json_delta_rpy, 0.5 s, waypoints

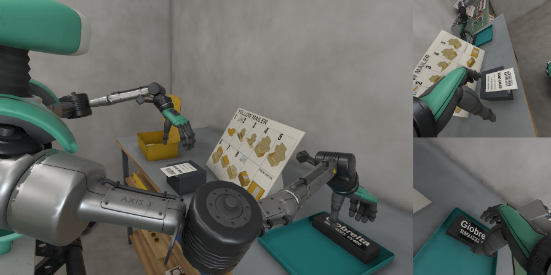R 756 -355 845, 7 -1 -100, 99 -11 7, 69, tips 15 4 125, 21 89 126, 4 89 126, -12 89 121, -28 91 108. L 522 176 932, 1 -2 -100, -38 92 -2, 96, tips 15 10 124, 21 -103 125, 4 -104 126, -13 -104 122, -28 -101 104. Base. Camera 140 -592 1224, 54 79 -29, 83 -55 4

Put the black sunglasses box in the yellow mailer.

{"right": {"position": {"x": -1.1, "y": -5.4, "z": -34.3}, "rotation": {"roll": 0.0, "pitch": 0.7, "yaw": 0.0}, "thumb": {"thumb_x": 0.0, "thumb_y": -0.1, "thumb_z": 0.0}, "index": {"index_x": 0.0, "index_y": 0.2, "index_z": 0.0}, "middle": {"middle_x": 0.0, "middle_y": 0.2, "middle_z": 0.0}, "ring": {"ring_x": 0.0, "ring_y": 0.2, "ring_z": 0.0}, "little": {"little_x": -0.5, "little_y": -0.1, "little_z": -0.4}}, "left": {"position": {"x": -0.1, "y": 0.0, "z": 0.0}, "thumb": {"thumb_x": 0.4, "thumb_y": 0.0, "thumb_z": 0.5}, "index": {"index_x": 0.0, "index_y": -1.1, "index_z": -0.4}, "middle": {"middle_x": 0.0, "middle_y": 0.3, "middle_z": 0.0}, "ring": {"ring_x": 0.0, "ring_y": -0.2, "ring_z": 0.0}, "little": {"little_x": -0.3, "little_y": -1.4, "little_z": -0.3}}}
